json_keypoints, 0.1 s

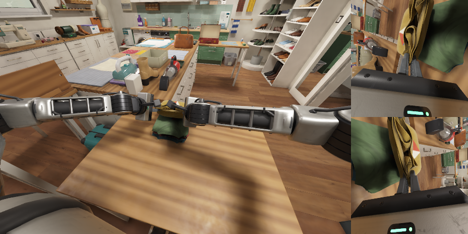R 533 130 938, 70 39 -60, 62 10 78, 7. L 512 263 937, 78 -15 -60, -62 -10 -78, 7. Base. Head 20 42. Camera 118 29 1286, 70 25 -67, 34 -94 0
{"right": {"points": [449.1, 83.6, 1010.4, 524.7, 129.0, 927.9, 541.1, 131.6, 948.6]}, "left": {"points": [417.6, 282.0, 1008.7, 503.5, 262.1, 926.2, 520.0, 264.7, 947.1]}, "base": [0.0, 0.0, 0.000], "head": [0.349, 0.735]}

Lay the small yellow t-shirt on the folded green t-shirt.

{"right": {"points": [437.7, 81.5, 998.5, 514.3, 127.9, 917.7, 529.1, 130.4, 936.7]}, "left": {"points": [405.5, 280.6, 995.5, 492.8, 261.1, 914.5, 507.8, 263.7, 933.7]}, "base": [0.0, 0.0, -0.001]}
